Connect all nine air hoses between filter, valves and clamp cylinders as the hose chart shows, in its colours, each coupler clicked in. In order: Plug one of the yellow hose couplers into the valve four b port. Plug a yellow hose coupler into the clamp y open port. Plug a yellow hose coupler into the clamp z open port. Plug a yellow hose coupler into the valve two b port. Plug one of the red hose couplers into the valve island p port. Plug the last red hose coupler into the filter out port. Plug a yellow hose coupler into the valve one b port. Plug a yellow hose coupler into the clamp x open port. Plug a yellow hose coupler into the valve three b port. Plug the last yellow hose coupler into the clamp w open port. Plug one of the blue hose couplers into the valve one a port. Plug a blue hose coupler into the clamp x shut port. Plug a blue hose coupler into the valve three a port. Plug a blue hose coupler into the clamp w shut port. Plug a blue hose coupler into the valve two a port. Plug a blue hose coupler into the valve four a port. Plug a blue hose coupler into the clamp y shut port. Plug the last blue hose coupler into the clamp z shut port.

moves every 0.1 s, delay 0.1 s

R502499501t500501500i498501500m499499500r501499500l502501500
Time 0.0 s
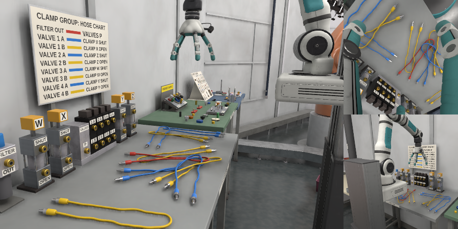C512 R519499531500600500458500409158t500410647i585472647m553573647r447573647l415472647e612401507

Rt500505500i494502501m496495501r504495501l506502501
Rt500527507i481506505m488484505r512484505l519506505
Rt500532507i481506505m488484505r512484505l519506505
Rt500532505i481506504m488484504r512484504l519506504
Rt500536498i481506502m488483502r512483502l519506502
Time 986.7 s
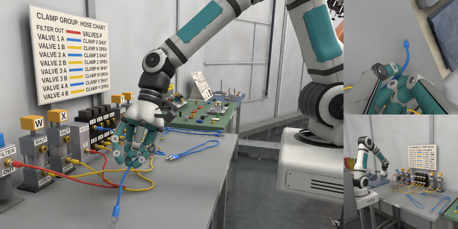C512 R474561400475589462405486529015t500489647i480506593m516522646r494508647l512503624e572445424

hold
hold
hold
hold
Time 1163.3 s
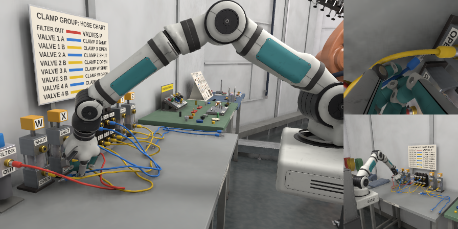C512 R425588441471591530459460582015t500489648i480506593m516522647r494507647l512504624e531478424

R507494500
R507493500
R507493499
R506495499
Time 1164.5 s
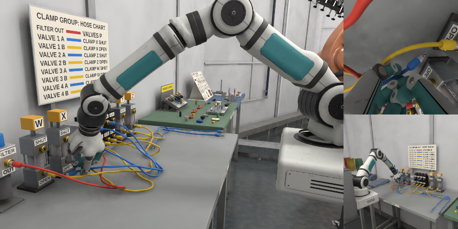C512 R429584441471591530459460582015t500489648i480506593m516522647r494507647l512504624e534474423

hold
hold
R502496500499500501500
R502492498498501501500
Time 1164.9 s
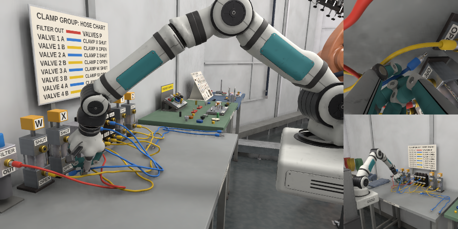C512 R429584441471591530459460582015t500489648i480506593m516522647r494507647l512504624e534474423

R502488496498502502500
R503485495497502502500
R504483495497503502500
R503483495497503503500
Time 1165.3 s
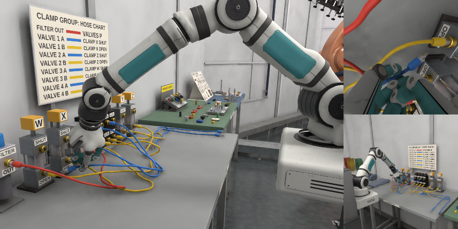C512 R430579438469591527463463585015t500489648i480506593m516522647r493507647l512504624e537470423

R502484494496504503500
R502486493495505504500
R501487493495505504500
R500489493495506504500
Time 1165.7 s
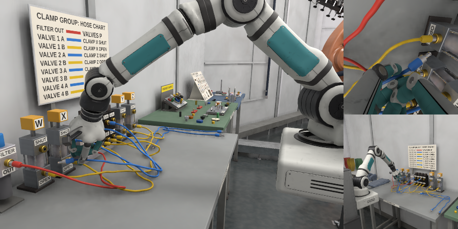C512 R430573435466591523471467590015t500489648i480506593m516522647r493507647l512504624e541466423

R499490493495507505500
R500490493495507505500
R500490492495506505500
R500490492495506505500
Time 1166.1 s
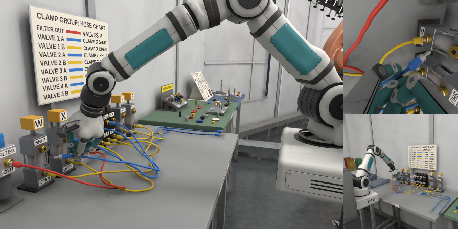C512 R429569432461590520482472594015t500489648i480506593m516522647r493507647l512504624e543464422

R500490493495507504500
R499490494495507504500
R499491494495507505500
R500493495495507505500
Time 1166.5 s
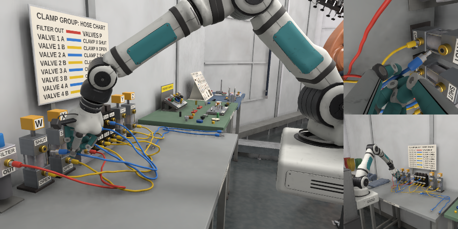C512 R428565428457589518495478597015t500489648i480506593m516522647r493507647l512504624e545462422

R499494495496507505500
R499495496496506505500
R500495497497505504500
R500496498498504502500
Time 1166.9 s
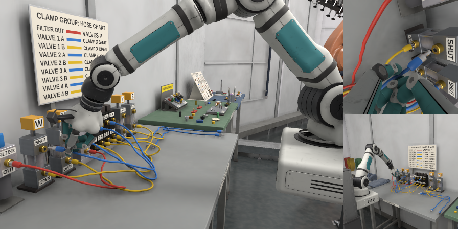C512 R427563426453587517505484599016t500489648i480506593m516522647r493507647l512504624e546461421

hold
R501498500
hold
hold
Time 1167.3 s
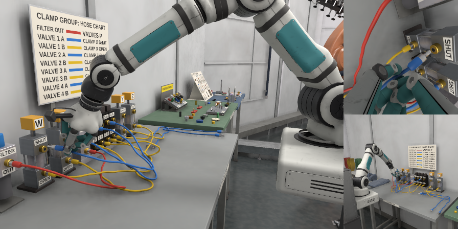C512 R427563426453587517507485599016t500489648i480506593m516522647r493507647l512504624e546461421

hold
hold
R501499500500502500500
R500500501499504499500
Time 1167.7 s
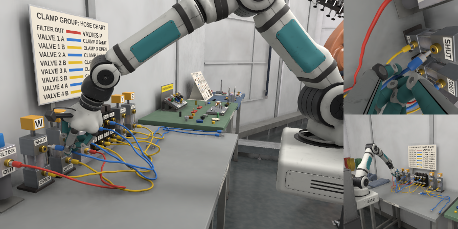C512 R427563426453587517508484598016t500489648i480506593m516522647r493507647l512504624e546461421

R498501501499505498500
R498502501499505497500
R498501500499506497500
R498500501500506498500
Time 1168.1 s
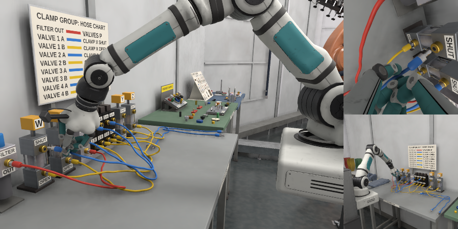C512 R425564426458589520515486598016t500489648i480506593m516522647r493507647l512504624e543463420

R498501501500506497500
R498501501499506497500
R498501501499506498500
R498501502499505498500
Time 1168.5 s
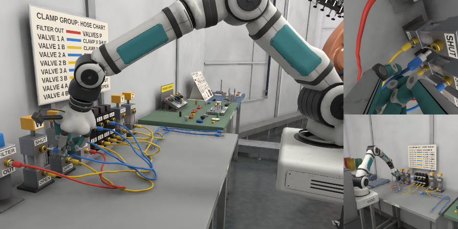C512 R424565427464591522523485596016t500489648i480506593m516522647r493507647l512504624e540467420

R498500501499505498500
R499500501500504498500
R500499501500502499500
R501499501
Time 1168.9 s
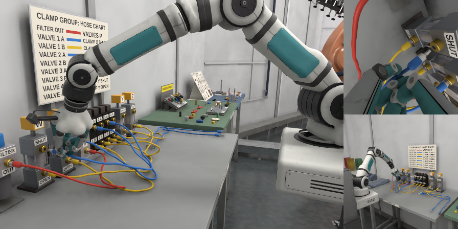C512 R423566427468592524528485595016t500489648i480506593m516522647r493508647l512504624e538469419

hold
hold
hold
hold
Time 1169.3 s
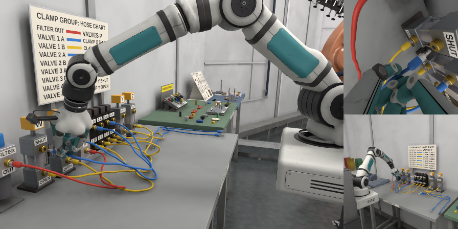C512 R423566427468592524528486595016t500489648i480506593m516522647r493508647l512504624e538469419

R500498500
R499498500
R498498500
hold
R500498500
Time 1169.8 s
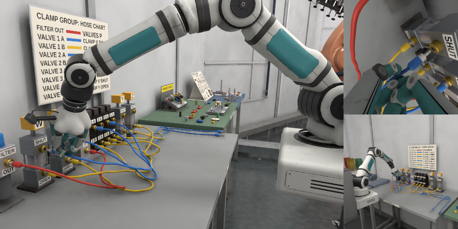C512 R422565427468592524528486595016t500489648i480506593m516522647r493508647l512504624e537470419

hold
R501498501
hold
hold
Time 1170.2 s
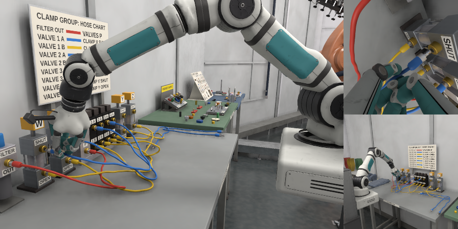C512 R422565427468592524528486595016t500489648i480506593m516522647r493508647l512504624e537470419

hold
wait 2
R501498501
R500498501
R500498501
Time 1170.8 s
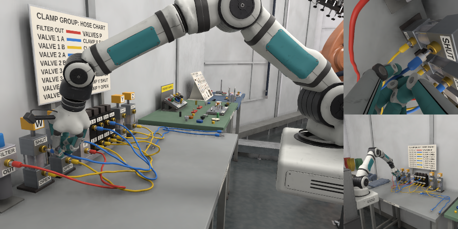C512 R421565427468592524528486595016t500489648i480506593m516522647r493508647l512504624e537470419

R499499501
R499499501
R499499501
R500498501
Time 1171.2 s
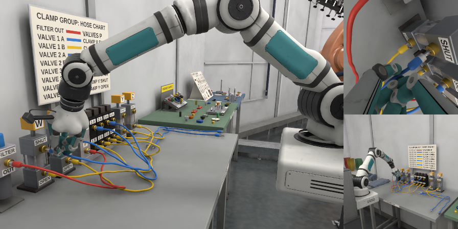C512 R420565427468592524528486595016t500489648i480506593m516522647r493508647l512504624e536471419

R500498501
R500499501
hold
hold
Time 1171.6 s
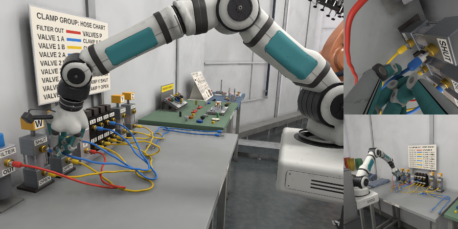C512 R420565428468592524528485595016t500489648i480506593m516522647r493508647l512504624e536472419

R501498501
hold
hold
hold
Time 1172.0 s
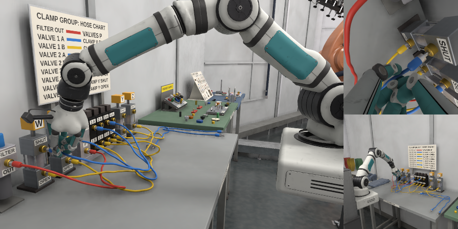C512 R420565428468592524528485595016t500489648i480506593m516522647r493508647l512504624e536471420

R500499501
R499499501
R498498502
R498498502
hold
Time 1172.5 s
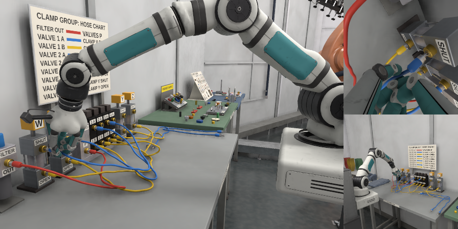C512 R419565428468592524528485595016t500490648i480506593m516522647r493508648l512504624e535472420

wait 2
R500498501t500502499r502498499
hold
R500498501
R500497501
R500497501
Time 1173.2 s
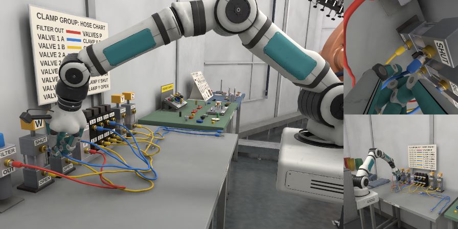C512 R419565428468592524528485595016t500490648i480506593m516522647r493509648l512504624e535473420

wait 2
Rt500505497r503496497
R501498500
hold
R502499500t500504498
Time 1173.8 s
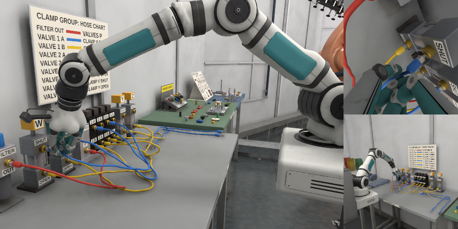C512 R419565428468592524528485595016t500490647i480506593m516522647r493509648l512504624e535473420

hold
R502499500
hold
hold
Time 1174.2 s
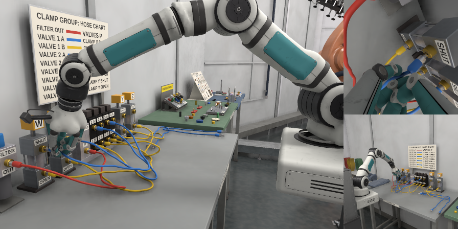C512 R419565428468592524528485595016t500490647i480506593m516522647r493509648l512504624e535472420

hold
Rt500493500r497505500
hold
Rt500495499r498503499
Rt500501497r499501499
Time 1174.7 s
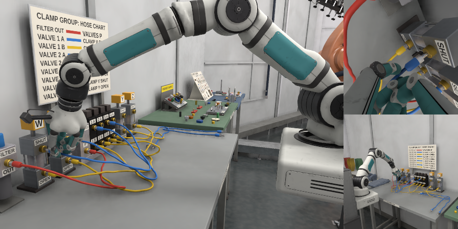C512 R419565428468592524528486595022t500485647i480506593m516522647r491513647l512504624e535472420

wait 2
Rt500500501
Rt500499501
Rt500498502
Rt500498502
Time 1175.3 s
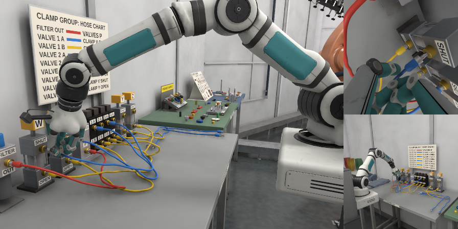C512 R419565428468592524528486595023t500484647i480506593m516522647r491513646l512504624e535472420

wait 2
R502499501500498501500
R501499502501495502500
R501499504501493504500
R501500504501493504500
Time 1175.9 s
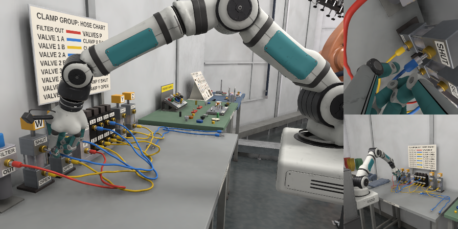C512 R419565429464590522523485596023t500484647i480506593m516522647r491513646l512504624e537470420

R500499504501493504500
R500499504501492505500
R501500504501492505500
R502499502501492504500
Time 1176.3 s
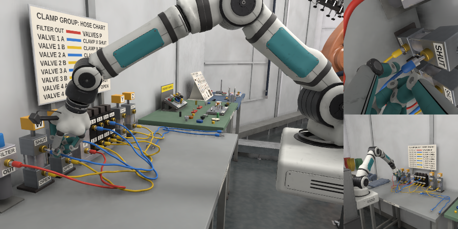C512 R418566430455587519512485598023t500484647i480506593m516522647r491513646l512504624e539468422

R502499501501492504500
R502500501501492505500
R502500501501493505500
R502500501501493504500
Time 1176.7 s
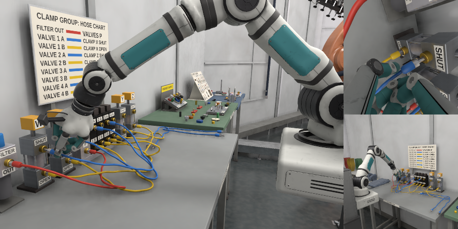C512 R418566430447584515502483599023t500484647i480506593m516522647r491513646l512504624e541465423

R501500501501493503500
R501500501501494503500
hold
R502499501500499501500
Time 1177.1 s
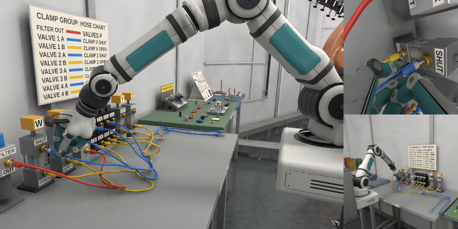C512 R418567430443582512494482598023t500484647i480506593m516522647r491513646l512504624e542464424

hold
hold
hold
hold
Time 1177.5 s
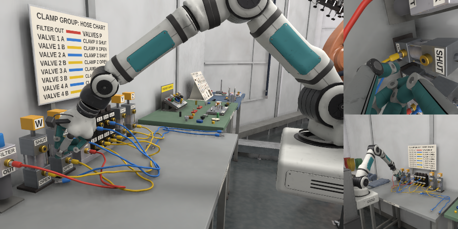C512 R418566430443581512494482598023t500484647i480506593m516522647r491513646l512504624e542464424

hold
R500499500
hold
hold
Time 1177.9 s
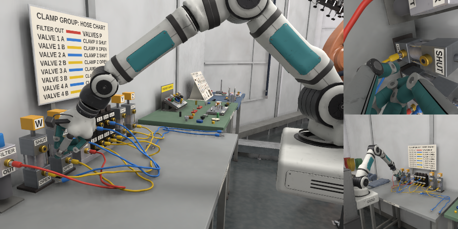C512 R418567430443581512494482598023t500484647i480506593m516522647r491513646l512504624e542464424

hold
R503499501501499499500
R505499502502497497500
R506500504504495495500
R508501505505494494500
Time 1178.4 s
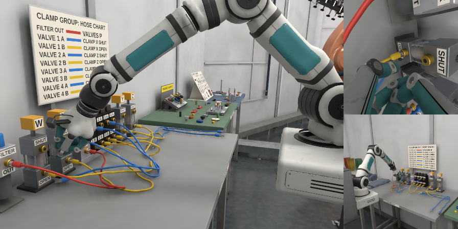C512 R419567431446583512489479597023t500484647i480506593m516522647r491513646l512504624e542464424

R508502505506494493500
R508502505506494493500
R507505505506494494500
R506507506506493495500
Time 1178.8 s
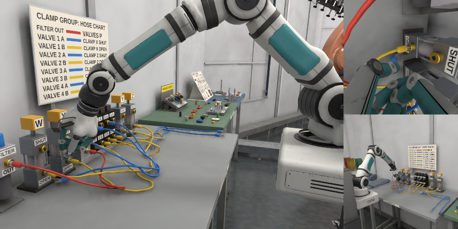C512 R422569433453587515478472593023t500484647i480506593m516522647r491513646l512504624e541465424

R506509507506493494500
R505509507506493494500
R504510506506493495500
R504510506506493495500
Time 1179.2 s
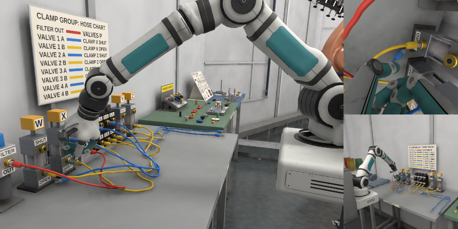C512 R424574436459589518465466587023t500484647i480506593m516522647r491513646l512504624e539467424

R504510506506494495500
R503509506505495497500
R501510505503497498500
R499511504
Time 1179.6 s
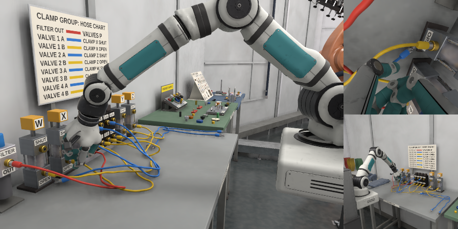C512 R425579438463590522456462582023t500484647i480506593m516522647r491513646l512504624e537470424

R497511504
R497510504
R498507503
R498504502
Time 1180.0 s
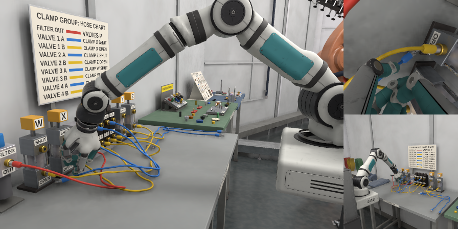C512 R423583440463590522456462582023t500484647i480506593m516522647r491513646l512504624e534474425

R500502501
hold
hold
hold
R500500501
